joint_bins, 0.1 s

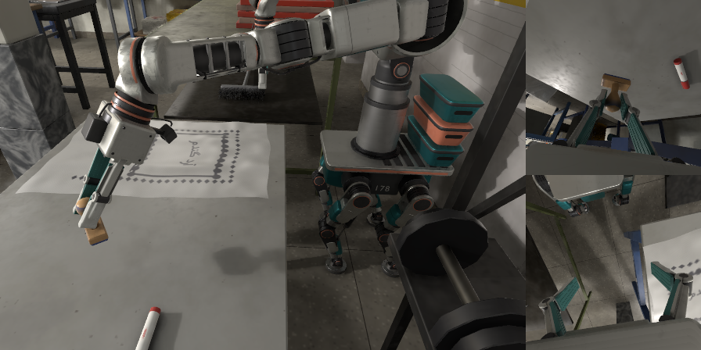R joints 120 1 -109 94 -97 85 -118, 493 51 119, -1 0 -100, 0 100 0, 144. L joints 93 19 73 40 102 74 140, 753 791 138, 44 36 -83, -63 78 0, 29. Torso joints 187. Camera 446 1189 505, 3 -82 -57, -100 -5 2

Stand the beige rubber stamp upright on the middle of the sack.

128 128 128 128 128 128 128 255 128 128 128 128 128 128 128 44 128
